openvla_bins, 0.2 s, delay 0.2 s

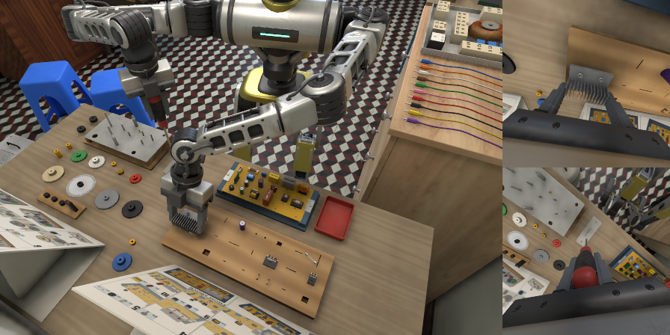R -231 -139 750, 3 63 77, 91 -33 24, 29. L -155 130 724, -12 84 54, 90 31 -29, 69. Base. Camera 673, -2 -64 -77

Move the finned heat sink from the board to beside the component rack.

128 128 128 128 128 128 1 128 129 131 128 128 128 137 128 128 128
